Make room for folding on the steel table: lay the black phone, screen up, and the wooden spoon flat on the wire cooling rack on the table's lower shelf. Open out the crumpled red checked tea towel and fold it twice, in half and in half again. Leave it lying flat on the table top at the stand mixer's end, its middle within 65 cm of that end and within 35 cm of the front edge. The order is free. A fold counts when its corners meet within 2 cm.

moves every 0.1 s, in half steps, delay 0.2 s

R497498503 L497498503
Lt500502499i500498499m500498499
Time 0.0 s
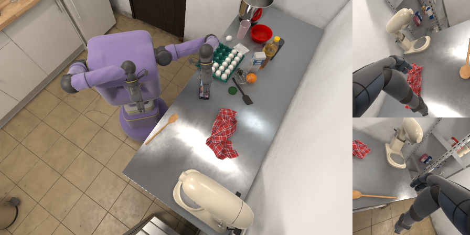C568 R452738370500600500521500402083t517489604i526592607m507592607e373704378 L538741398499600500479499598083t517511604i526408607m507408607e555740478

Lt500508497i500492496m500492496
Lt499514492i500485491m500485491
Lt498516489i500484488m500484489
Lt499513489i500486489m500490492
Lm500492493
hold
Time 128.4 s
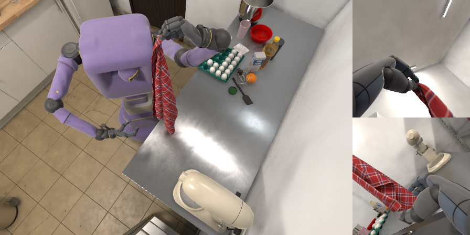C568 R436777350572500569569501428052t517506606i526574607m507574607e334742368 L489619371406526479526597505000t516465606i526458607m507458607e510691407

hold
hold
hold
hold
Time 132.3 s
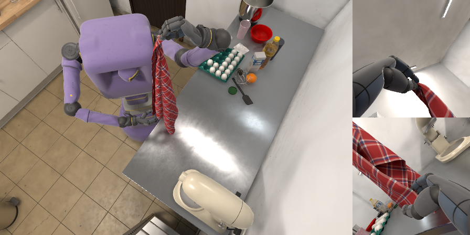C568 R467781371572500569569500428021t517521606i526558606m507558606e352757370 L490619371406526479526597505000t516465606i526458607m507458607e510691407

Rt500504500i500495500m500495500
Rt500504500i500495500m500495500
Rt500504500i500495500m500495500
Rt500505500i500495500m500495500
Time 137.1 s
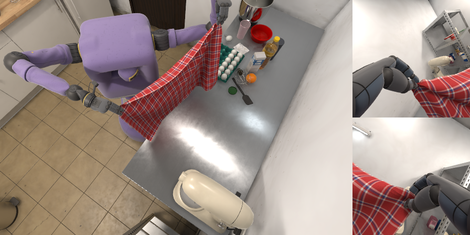C568 R436699341566572479560433456000t518531607i526545608m507545608e327675390 L551673444506584447465552578000t516464606i526458607m507458607e554720487

R500440504480506504500 L507548529520482489500e469520585
R498456504485504504500 L501534522515488491500e470510568
R497474501 L499516513509494495500e481502538
Le496502509
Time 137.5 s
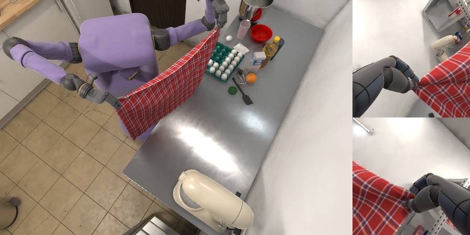C568 R437686341562571466561429464000t518531607i526545608m507545608e331666399 L554684450519590461458543580000t516464606i526458607m507458607e548725505

hold
hold
hold
hold
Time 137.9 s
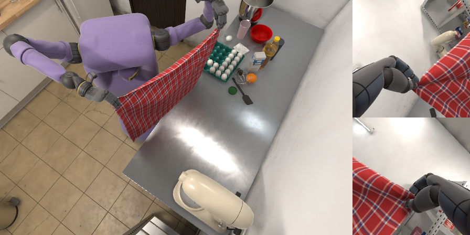C568 R437685341561571465562430465000t518531607i526545608m507545608e331665399 L554685450520591463458542580000t516464606i526458607m507458607e547725506

R494496504 L495496502
L493496501500498500500
hold
R495498502
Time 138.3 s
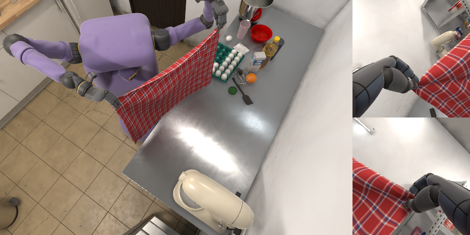C568 R437685341561571465562429465000t518531607i526545608m507545608e331665399 L554684451520591463458542580000t516464606i526458607m507458607e547724506

hold
hold
hold
hold
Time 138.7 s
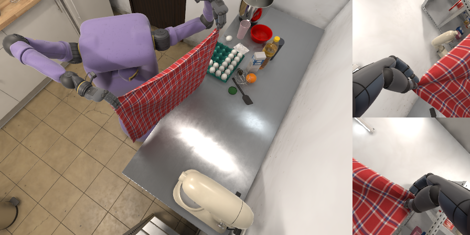C568 R436685341561571465562429465000t518531607i526545608m507545608e331666399 L554684451520591463457542580000t516464606i526458607m507458607e547724506

hold
hold
hold
hold
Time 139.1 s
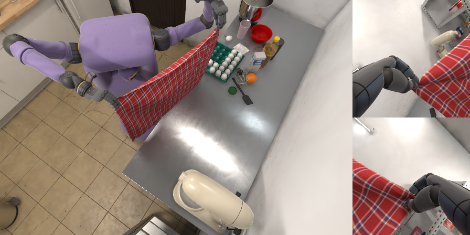C568 R436685341561571465562429465000t518531607i526545608m507545608e331666399 L554684450520591463457542580000t516464606i526458607m507458607e548724506

hold
hold
hold
hold
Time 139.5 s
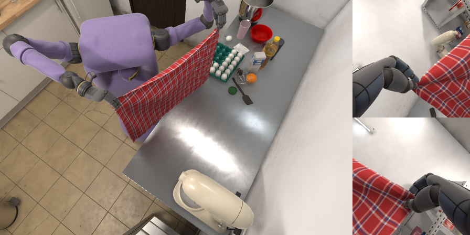C568 R436685341561571465562429465000t518531607i526545608m507545608e331666399 L554684450520591463457542580000t516464606i526458607m507458607e548724506

hold
hold
hold
hold
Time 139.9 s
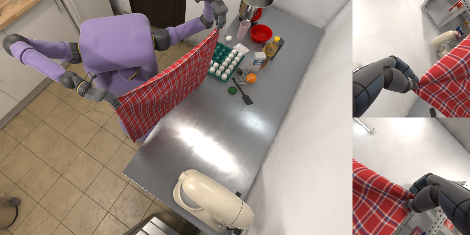C568 R436685341561571465562429465000t518531607i526545608m507545608e331666399 L554684450520591463457542580000t516464606i526458607m507458607e548724506

hold
hold
hold
hold
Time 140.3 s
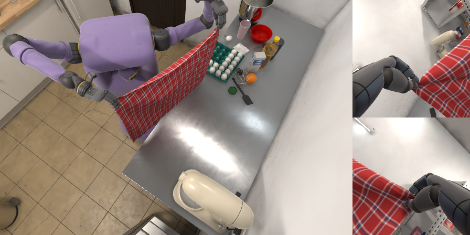C568 R436685341561571465562429465000t518531607i526545608m507545608e331666399 L554684450520591463457542580000t516464606i526458607m507458607e548724506

hold
hold
hold
hold
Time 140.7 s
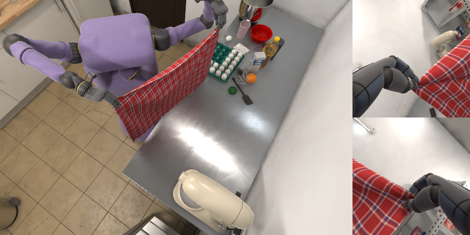C568 R436685341561571465562429465000t518531607i526545608m507545608e331666399 L554684450520591463457542580000t516464606i526458607m507458607e548724506

hold
R506516496 L506514496e486512527
R514536489499502497500 L516534488500498500500e472520549
R522550481e500558432 L525550483e471530544
R529554476497500497500e506570424 L529556476502498501500
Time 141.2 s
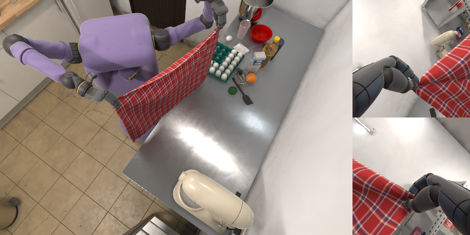C568 R438688340561571465561429465000t518531607i526545608m507545608e331669395 L555687450520591463457542580000t516464606i526458607m507458607e544727511

R533552466e517572427 L534552469502496501500
R534546463e526570437 L536548464
R538540460499500497500e536560448 L538542460502496501500
R540536459e542554455 L540538459
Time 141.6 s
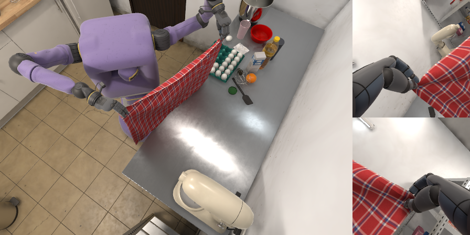C568 R444699333562569464560428465000t518531607i526545608m507545608e334683380 L562699443520591465455540580000t516464606i526458607m507458607e541732516

R541532457e548548462 L544532456
R540530454496500498500 L544530456501496498500
R543530453497500497500 L543530453503496499500
R543530453 L541530453
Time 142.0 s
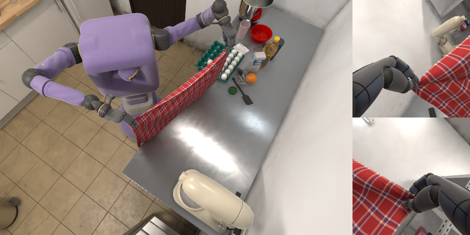C568 R453707323563569463559428465000t518531607i526545608m507545608e344694372 L572707433520592466454539579000t516464606i526458607m507458607e542732514

R541532457499502497500 L540534454502498501500
R539532458e556550483 L540534459500496500500
R534530463e553544489 L534532463500496500500
R526524470497500497500e549530493 L526526470
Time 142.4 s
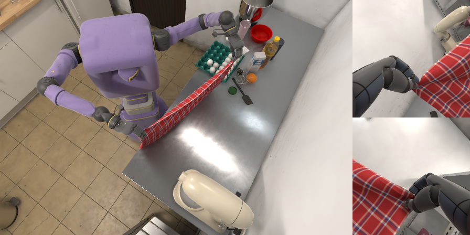C568 R463715313563568462558426465000t518531607i526545608m507545608e357703368 L581715423519593468452538579000t516464606i526458607m507458607e545730510

R514512484e529518498 L514512484501498498500
Re512510499
L497496503
hold
